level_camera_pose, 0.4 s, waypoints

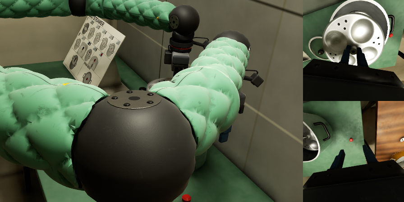R 191 455 741, 0 100 0, 48 0 -88, 56. L 110 462 997, -1 100 0, -2 0 -100, 21. Base. Camera 1485, 3 46 89, 100 -7 0
R548614435500600500548500412056 L528615499499600500498500400021 B500500500

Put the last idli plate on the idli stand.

L533619495500600500495500400000
